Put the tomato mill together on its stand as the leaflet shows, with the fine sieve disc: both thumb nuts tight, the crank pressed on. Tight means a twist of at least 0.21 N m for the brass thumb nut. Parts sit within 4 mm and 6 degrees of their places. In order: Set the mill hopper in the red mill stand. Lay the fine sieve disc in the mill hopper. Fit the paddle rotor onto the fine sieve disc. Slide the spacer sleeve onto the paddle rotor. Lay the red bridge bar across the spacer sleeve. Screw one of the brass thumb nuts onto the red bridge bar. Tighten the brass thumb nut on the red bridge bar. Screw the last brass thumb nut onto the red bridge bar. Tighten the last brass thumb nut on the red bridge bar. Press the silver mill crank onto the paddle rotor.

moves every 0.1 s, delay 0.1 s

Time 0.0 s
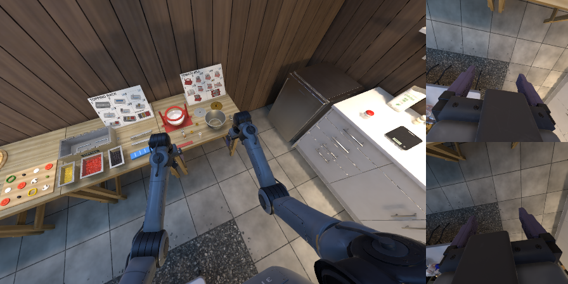C561 R533691354500600500591500541094e557646268 L445684319500600500591500541094e452639229 E477561

hold
B503500500
B512500500
B524500500
B535500500
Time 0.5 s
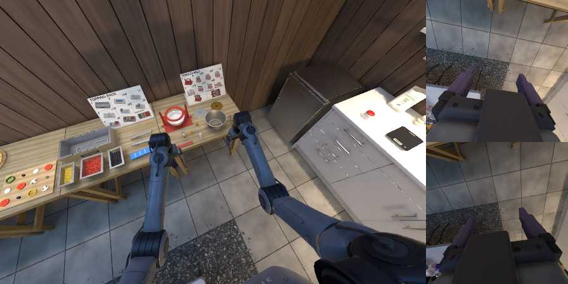C560 R533688360500600500592500540094e556642273 L445681325500600500592500540094e451635235 E477561

B545500500
B553500500
B559500500
B562500500
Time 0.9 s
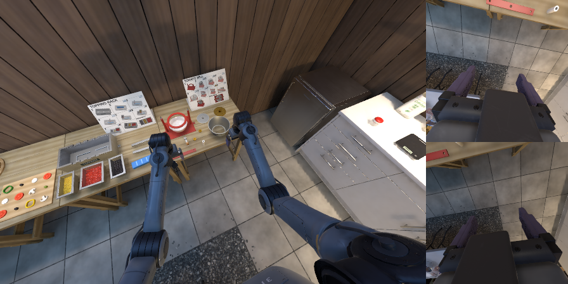C561 R527689359500600500592500540094e553643269 L440682325500600500592500540094e447637232 E477561

B563500500
B561500500
B558500499
B553500499
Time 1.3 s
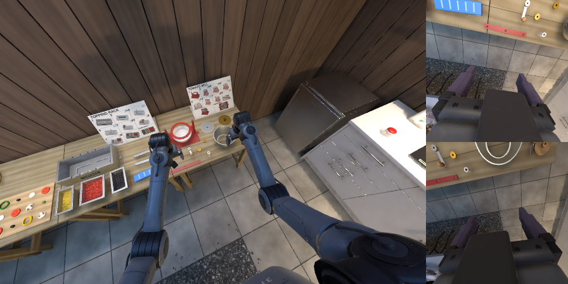C561 R533692361500600500592500539094e557646271 L445685327500600500592500539094e451640234 E477561

B546501500
B537501500
B526500500
B515500500
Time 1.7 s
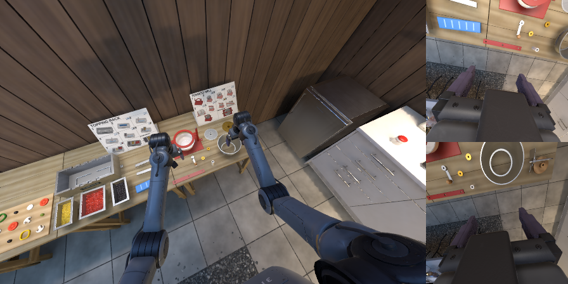C560 R534684355500600500592500540094e559639267 L446678320500600500592500540094e453633229 E477561

hold
hold
hold
hold
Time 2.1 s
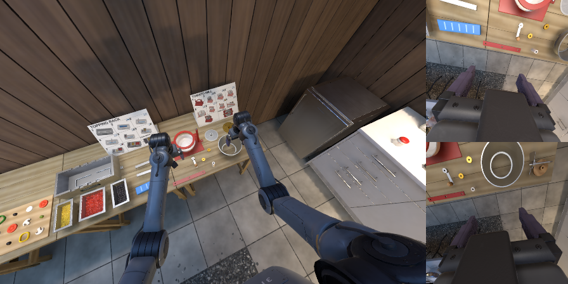C561 R534688354500600500592500539094e556642267 L445681321500600500592500538094e450636231 E477561

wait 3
R501500500
B500500501
R501500500
hold
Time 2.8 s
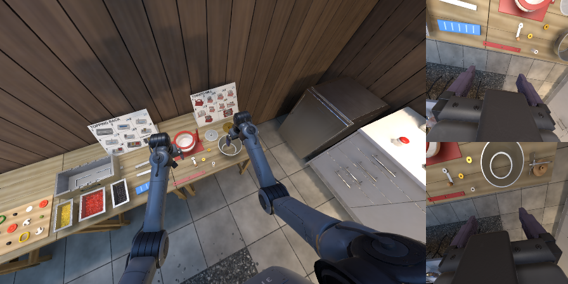C561 R534688355500600500592500539094e556642267 L445681321500600500592500539094e450636231 E477561

hold
E497499
E480495
E451488
E417479
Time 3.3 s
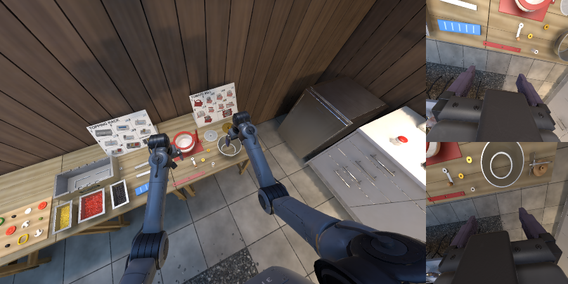C561 R533688355500600500592500539094e556642268 L444681320500600500592500539094e450636231 E475560

E389472
E374468
E373468
E388472
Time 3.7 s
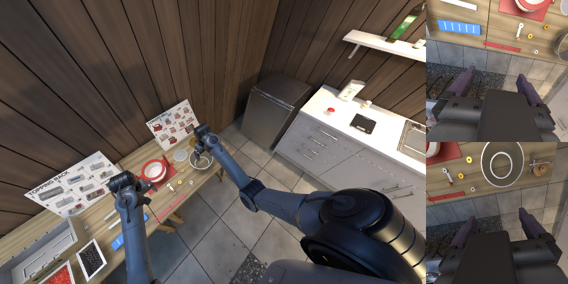C555 R487691360500600500572500570094e540646287 L417684296500600500572500570094e455639214 E451554

E417479
hold
hold
hold
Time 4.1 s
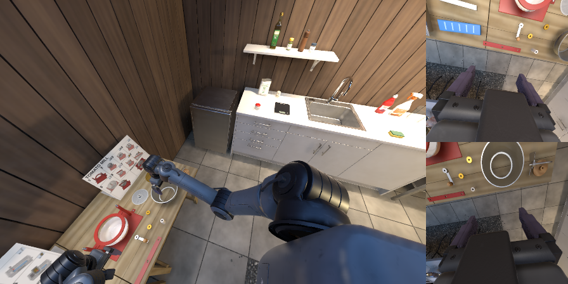C549 R431691336500600500532500595094e511645295 L398684247500600500532500595094e468639191 E427548

hold
hold
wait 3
R501500501 B500500501
hold
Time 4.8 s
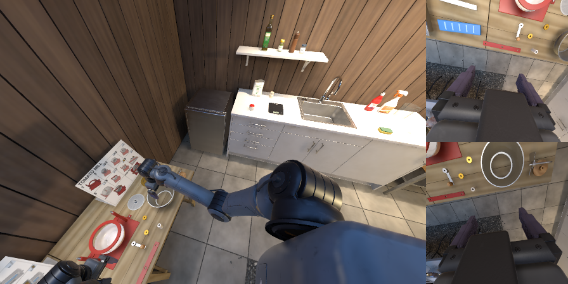C548 R427691333500600500528500596094e509646295 L397684243500600500528500596094e470639190 E426548

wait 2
R500501500 L500501500
R500506500e500506500 L500506500e500506500
R500512500e500513500 L500512500e500513500
R501518500e500519500 L501518500e500519500
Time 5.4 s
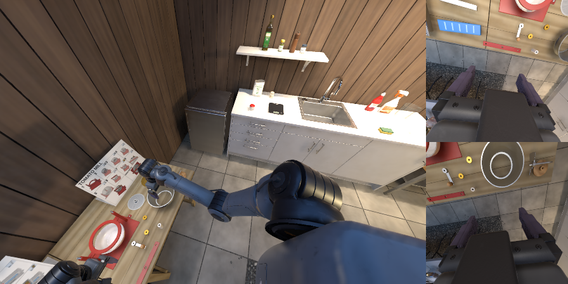C548 R427692333500600500528500596094e509646295 L397685243500600500528500596094e470640190 E426548

R500522500e500521500 L500522500e500521500
R500527500e500521500 L500527500e501521500
R500524500e500520500 L500524500e501520500
R500520500e500520500 L500521500e500520500
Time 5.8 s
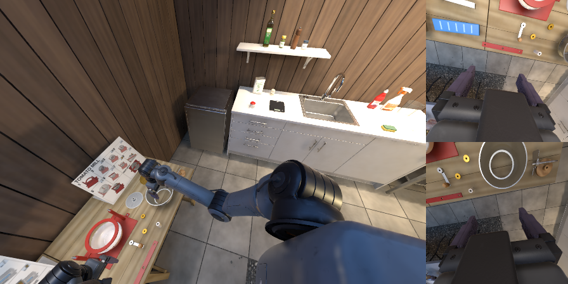C549 R426696329500600500527500596094e509649292 L397689238500600500527500596094e471643186 E426548

R500519500e500520500 L500519500e500520500
R500520500e500520500 L500520500e500520500
R500520500e500520500 L500520500e500520500
R500520500e500520500 L500520500e500520500
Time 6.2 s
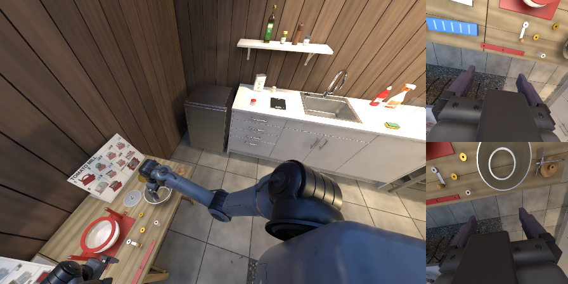C548 R429694335500600500528500596094e511647297 L399687244500600500528500596094e472640191 E426548

R500519500e500520500 L500519500e500520500
R500519500e500520500 L500519500e500520500
R500519500e500520500 L500519500e500520500
R500520500e500520500 L500520500e500520500
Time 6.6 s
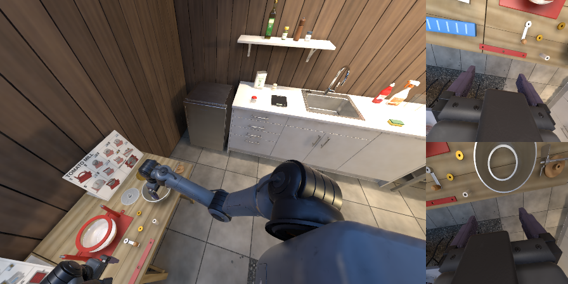C548 R428695334500600500528500596094e510649297 L399689244500600500528500596094e472643191 E426548

R500520500e500520500 L500520500e500520500
R500518500e500520500 L500518500e500520500
R500513500e500520500 L500513500e499519500
R500508500 L500508500
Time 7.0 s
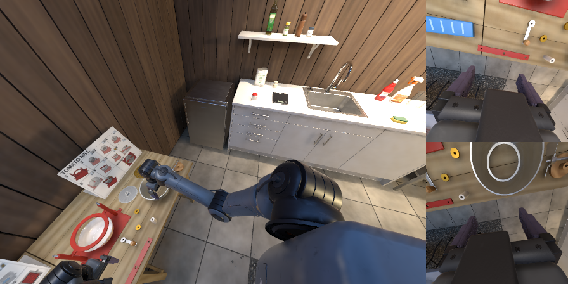C548 R428697336500600500528500596094e509650298 L398690246500600500528500596094e471643193 E426548

hold
hold
hold
hold
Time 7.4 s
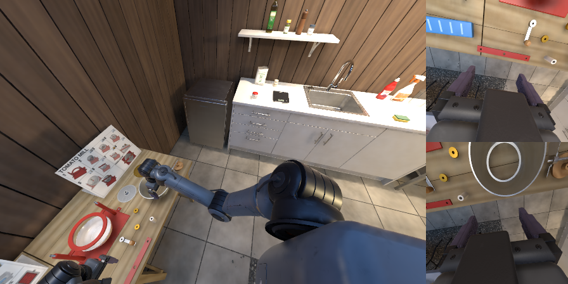C548 R429695335500600500528500596094e511650298 L400689245500600500528500596094e473643192 E426548

R500500500
R500500500500499500500
R500501501501496501500
R501503502503492501496
R502504502504488501500
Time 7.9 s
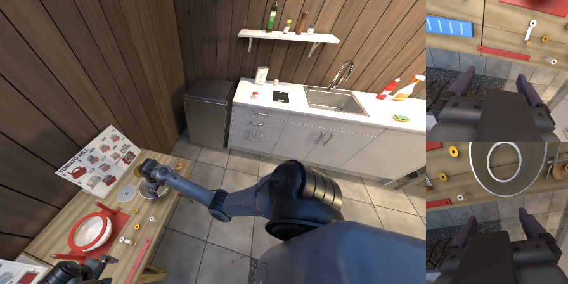C548 R429696336499600501523499597094e512650298 L400689245500600500528500596094e473643192 E426548

R502505502504486502491
R501505503504486502500
R501504503504486502488
R501504503504485502500
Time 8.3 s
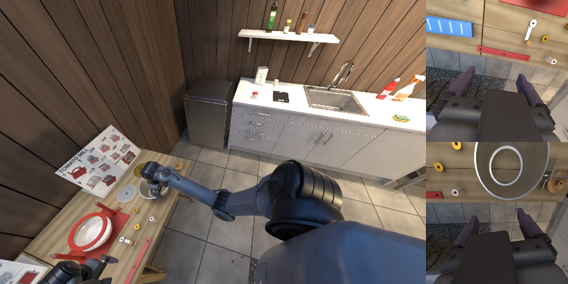C548 R430698337496600506505494600085e515651299 L400689245500600500528500596094e473643192 E426548

R502505503504485502496
R501505503504486502500
R501504502504486502495
R501504502504486502500
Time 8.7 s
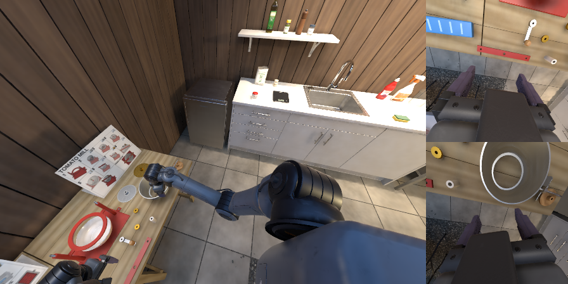C548 R430700338491599511483487598077e519652300 L400689245500600500528500596094e473643192 E426548

R501505503505486502496
R501505503505486502500
R500505502504486502496
R500505502504485502500
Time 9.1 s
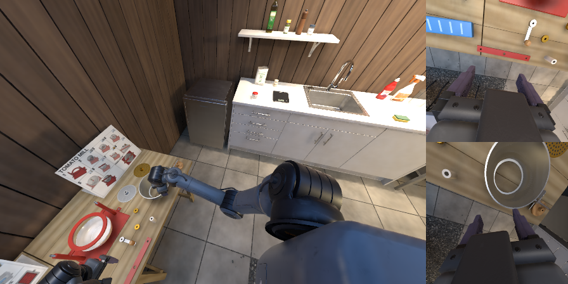C548 R431701339485598516462479590068e523654302 L400689245500600500528500596094e473643192 E426548

R501505503504485502495
R501505503504486502500 L500500500
R500506502504486502496
R500506502504486502500
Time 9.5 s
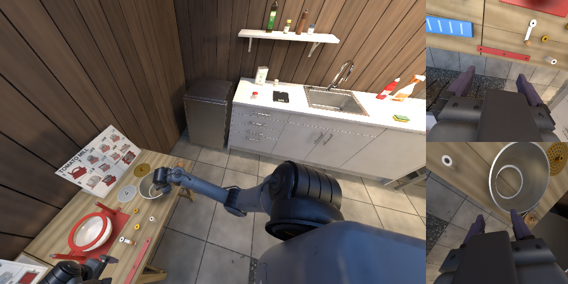C548 R431704340479596518444473578059e528654304 L400689245500600500528500596094e473643192 E426548

R500506502504486502496
R499507503504486502500
R499509503504486502495
R499510503504485502500
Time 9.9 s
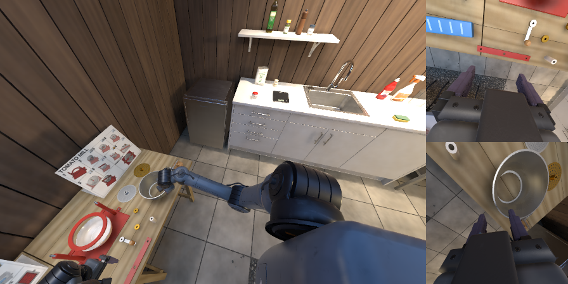C548 R431707341472594519429466562051e531654308 L400689245500600500528500596094e473643192 E426548

R498511503504486502496
R497512504503489502500
R497512504502493501496
R497510502501496501500
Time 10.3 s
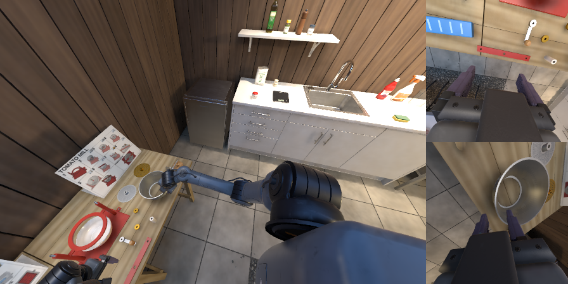C548 R430712343465592518419461544042e534652313 L400689245500600500528500596094e473643192 E426548

R497507502501498501500
hold
R500500500500500500500
hold
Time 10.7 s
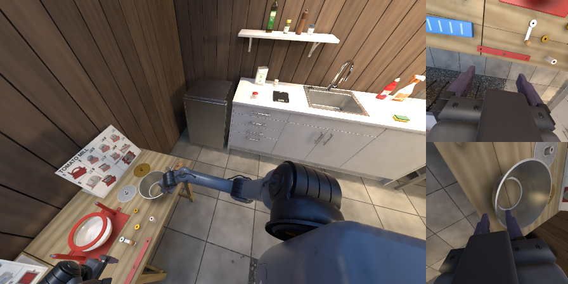C548 R429715344464592518418460540038e534652315 L400689245500600500528500596094e473643192 E426548

hold
R498504500
R496508501500500500496
R494512502500500501500
R494515502501500501491
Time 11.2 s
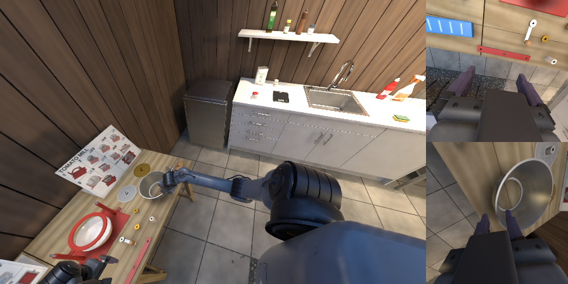C548 R428717344464592518418460540038e533651315 L400689245500600500528500596094e473643192 E426548

R493516502
R492516503500500501488
R494514503
R496510502500500500496
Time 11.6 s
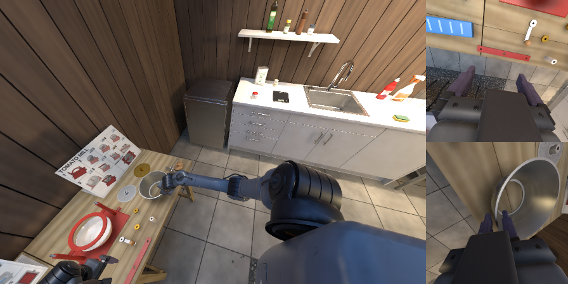C548 R425724345463591518418459540025e529650316 L400689245500600500528500596094e473643192 E426548

R497507501
R498505500
R499503500
hold
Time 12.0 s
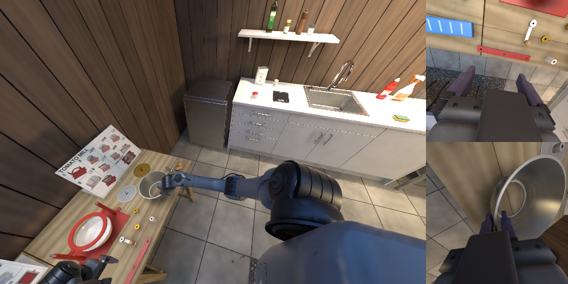C548 R423728345463591518418459540021e526649316 L400689245500600500528500596094e473643192 E426548

hold
R500500500500500500479
hold
hold
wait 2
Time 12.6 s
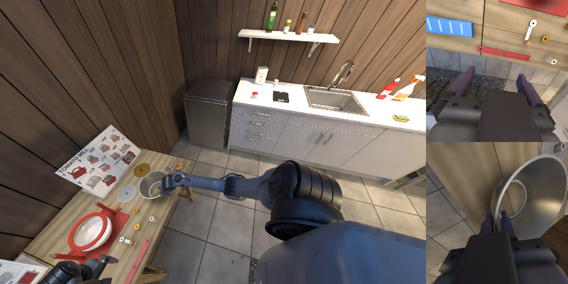C548 R423728345463591518418459540016e526649316 L400689245500600500528500596094e473643192 E426548

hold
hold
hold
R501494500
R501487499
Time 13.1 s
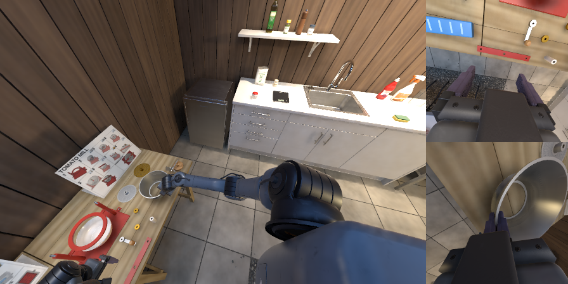C548 R423728345463591518418459540007e526649317 L400689245500600500528500596094e473643192 E426548

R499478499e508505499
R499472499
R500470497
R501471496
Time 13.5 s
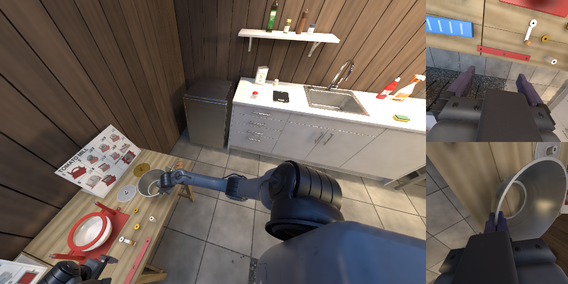C548 R424719345464591518418459540007e529650316 L400688245500600500528500596094e473643192 E426548

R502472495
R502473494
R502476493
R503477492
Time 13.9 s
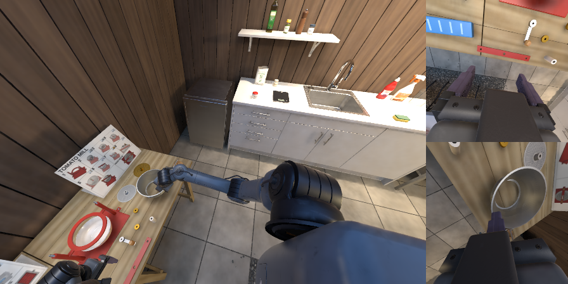C548 R424706342463591518418459540000e531651314 L400688245500600500528500596094e473643192 E426548

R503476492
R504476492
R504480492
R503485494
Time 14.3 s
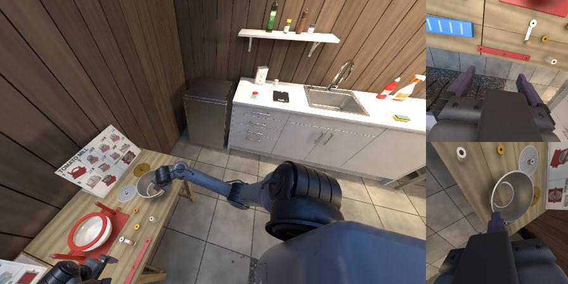C548 R426695339463591518418458540000e530653309 L400688245500600500528500596094e473643192 E426548

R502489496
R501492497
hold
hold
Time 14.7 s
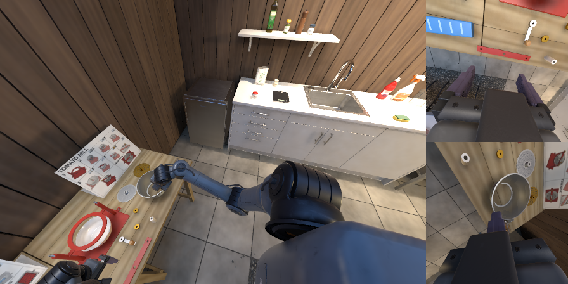C548 R427690337463591518418459540000e529654304 L400688245500600500528500596094e473643192 E426548

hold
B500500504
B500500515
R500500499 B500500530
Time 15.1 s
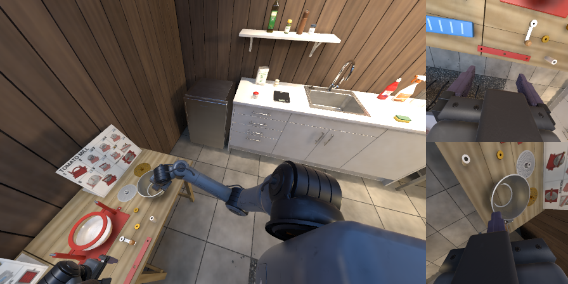C548 R426690336463591518418459540000e529654304 L400688244500600500527500596094e473643192 E426548

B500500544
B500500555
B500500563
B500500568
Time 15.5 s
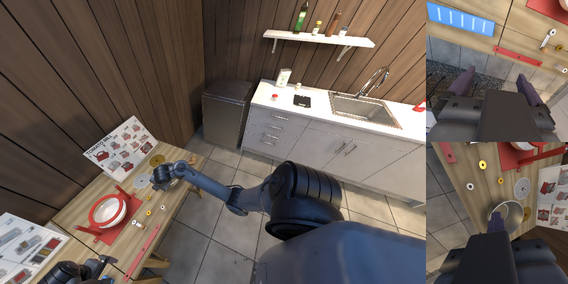C548 R417687332463591518418459539000e522652302 L391685240500600500526500597094e465640191 E426548

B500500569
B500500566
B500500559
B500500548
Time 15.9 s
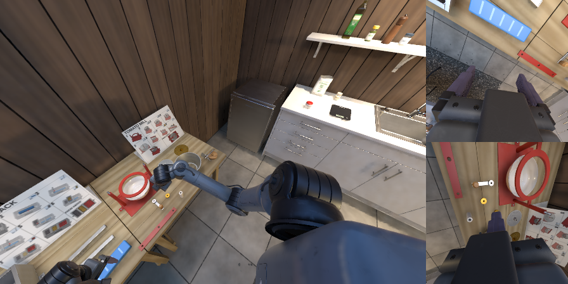C548 R423686335463591517417459538000e527651306 L397685243500600500525500597094e471640194 E426548

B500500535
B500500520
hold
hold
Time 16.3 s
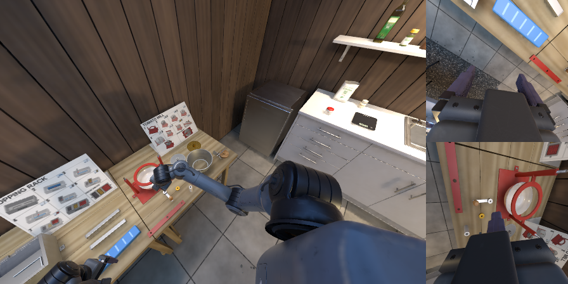C548 R431686337463591519419459541000e532650304 L402684246500600500528500596094e475639193 E426548

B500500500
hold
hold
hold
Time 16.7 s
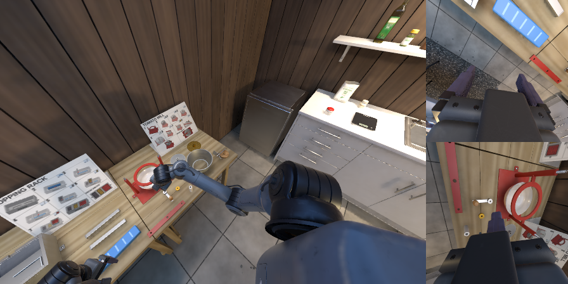C548 R431686337463591518419459541000e532650304 L402684246500600500529500596094e475639193 E426548

hold
R508501504500501500500
R517501509500503500514
R528502515500505500507
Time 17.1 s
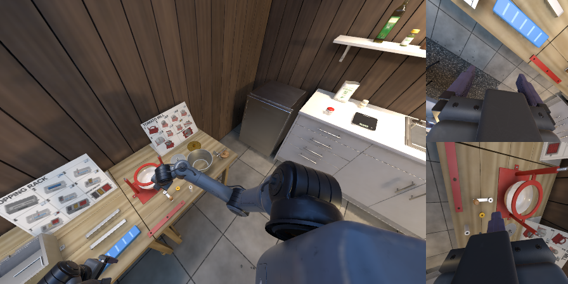C548 R433686339463591519419459542000e533651304 L402684246500600500529500596094e475639193 E426548

R535503519500505500508
R538504520500506500500
R537504520500506500510
R537505521500506500500
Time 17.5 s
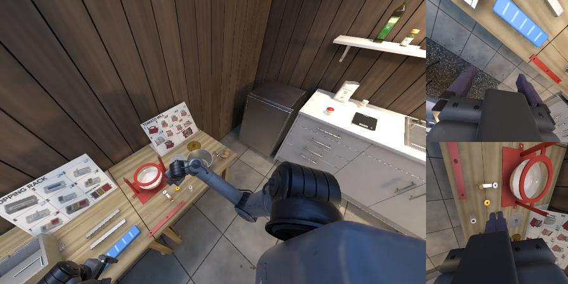C548 R449687347465591522423458549010e542653300 L402684246500600500529500596094e475639193 E426548

R536506522500506499503
R536507522500506499500
R535507522500506500503
R535507522500506500500
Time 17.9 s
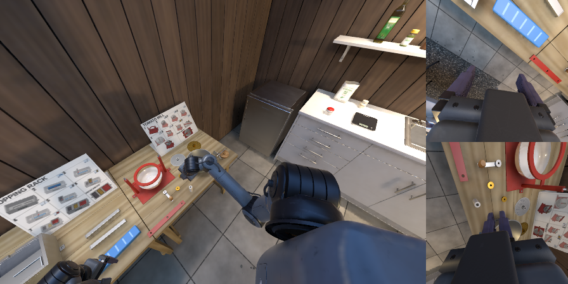C548 R465690356467591525428459556016e550654296 L402684246500600500529500596094e475639193 E426548

R535508522501505500504
R535509523501505500500
R534510524500506500503
R532513524500506500500
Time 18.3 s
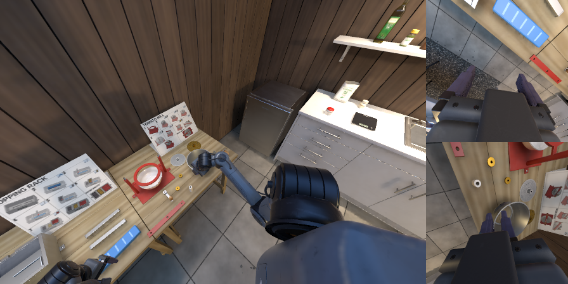C548 R481694366469591528433458561023e558654295 L402684246500600500529500596094e475639193 E426548

R531516524500505500503e518497505
R529518525500504500500
R523521525500504500504
R516521522500503499500
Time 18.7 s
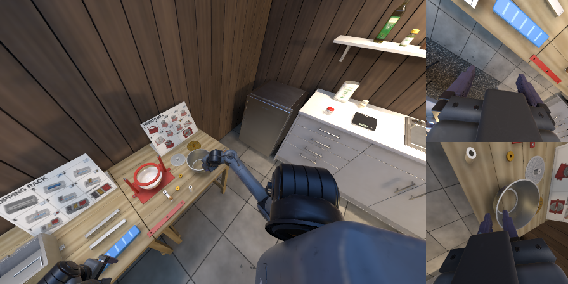C548 R494701377471591530438459566030e566653298 L402684246500600500529500596094e475639193 E426548

R510518516500502500503
R505514510
R502510507
R500504504
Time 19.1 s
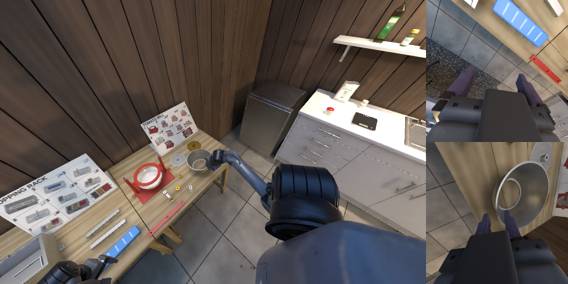C548 R498709384472591530439459568033e570651303 L402684246500600500529500596094e475639193 E426548

hold
hold
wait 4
R499500499
hold
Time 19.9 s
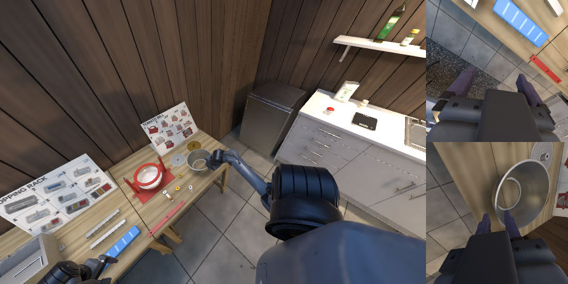C548 R498709385472591531439459568033e570650304 L402684246500600500529500596094e475639193 E426548

hold
hold
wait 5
R499504502
R498507503500500500497
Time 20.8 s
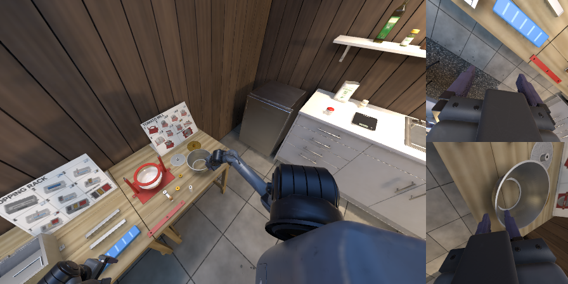C548 R498709384472591531439459568033e570650303 L402684246500600500529500596094e475639193 E426548

R496510504501500500507
R496514504501500500504
R496515504
R496515504500500500504
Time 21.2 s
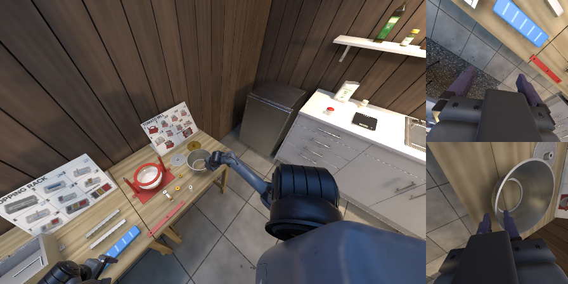C548 R496715386472591531439458568030e570650306 L402684246500600500529500596094e475639193 E426548

R496514505
R496514505500500500507
R496512504
R497509503500500500497
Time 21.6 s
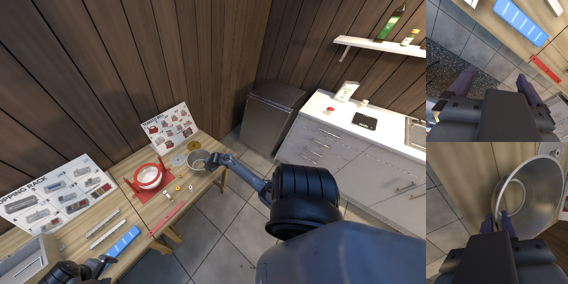C548 R494721388472591531439458568022e568649309 L402684246500600500529500596094e475639193 E426548

R498506503
R499505502
hold
hold
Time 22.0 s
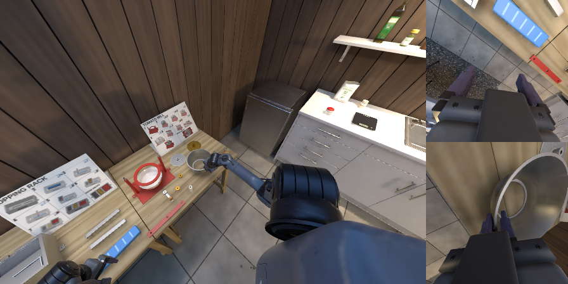C548 R493724389472591531439459568019e567649311 L402684246500600500529500596094e475639193 E426548

hold
R500500500500500500481
hold
hold
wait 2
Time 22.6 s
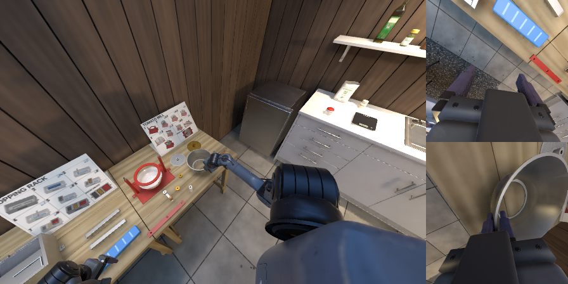C548 R493724389472591531439458568009e567649311 L402684246500600500529500596094e475639193 E426548

hold
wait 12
R500499499
hold
R499497500
